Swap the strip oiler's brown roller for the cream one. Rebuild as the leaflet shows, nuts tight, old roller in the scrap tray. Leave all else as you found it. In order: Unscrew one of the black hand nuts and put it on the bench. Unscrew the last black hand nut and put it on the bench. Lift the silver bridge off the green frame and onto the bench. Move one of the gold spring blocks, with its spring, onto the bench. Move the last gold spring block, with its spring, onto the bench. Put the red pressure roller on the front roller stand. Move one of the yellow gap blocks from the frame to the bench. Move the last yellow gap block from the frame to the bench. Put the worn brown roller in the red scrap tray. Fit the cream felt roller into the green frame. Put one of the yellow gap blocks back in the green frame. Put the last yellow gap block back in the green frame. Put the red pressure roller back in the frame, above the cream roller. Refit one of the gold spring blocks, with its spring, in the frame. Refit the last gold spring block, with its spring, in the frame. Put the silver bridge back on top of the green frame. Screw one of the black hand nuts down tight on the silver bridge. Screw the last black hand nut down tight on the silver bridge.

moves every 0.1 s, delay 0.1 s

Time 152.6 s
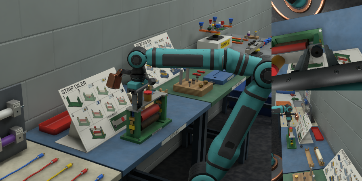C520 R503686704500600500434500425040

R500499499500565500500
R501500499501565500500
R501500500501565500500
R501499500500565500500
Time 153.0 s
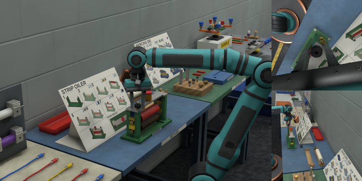C520 R503686703500600500400500498040

R500499500500566500500
R500499500500566500500
R500499500500566500500
R501499500500565500500
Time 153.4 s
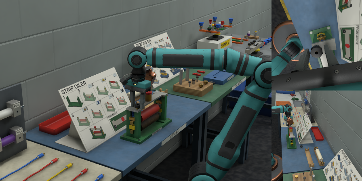C520 R503686704500600501431499573040

R501499499499561500500
R501500499499542500500
R501500500500521500500
hold
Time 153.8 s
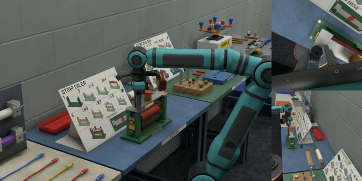C520 R503686703499600500491500600040

R500499500500500500460
hold
hold
hold
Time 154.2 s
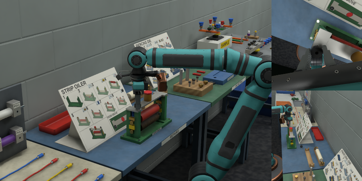C520 R503687704500600500493500600030

hold
hold
R501499500500478500500
R501499500500456500500
R501499500500441500500
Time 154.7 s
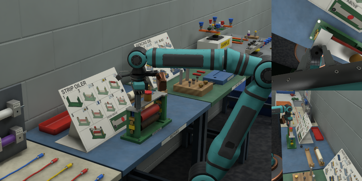C520 R503686704500600500469500595030

R501498500500438499500
R501498500500437499500
R500498500500437500500
R500498500500437500500
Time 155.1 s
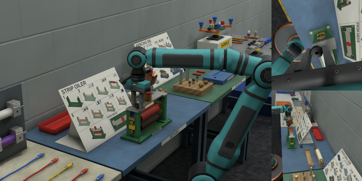C520 R503686703500600500411500545030

R500498500500437500500
R500498500500437500500
R500498500500437500500
R500498500500437500500
